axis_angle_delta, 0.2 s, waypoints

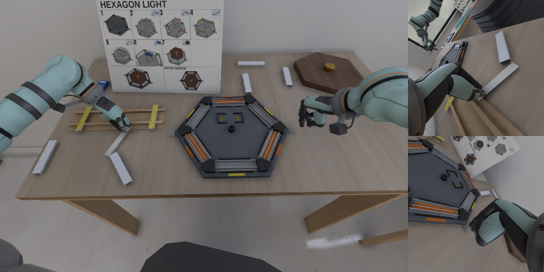R 520 -167 89, 0 0 -100, 81 58 0, 0, tips 18 37 67, 15 40 104, 5 37 62. L 453 363 26, 0 -2 -100, 17 99 -2, 0, tips 13 -31 105, 14 -46 106, 5 -37 62. Base. Head 12 46. Camera 144 18 494, 57 14 -81, 21 -98 -3

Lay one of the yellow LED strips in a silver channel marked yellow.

right position: 0.0 0.0 0.0; rotation: 1.00 0.09 -0.01 0.1; thumb: 0.1 0.1 0.0; index: 0.0 0.0 0.0; middle: 0.0 -0.1 0.0
left position: -0.8 0.2 0.4; gripper: 0.4; thumb: 0.0 0.5 -0.1; index: -0.1 -0.7 -0.1; middle: 0.0 0.0 0.0
base: 0.0 0.0 0.0
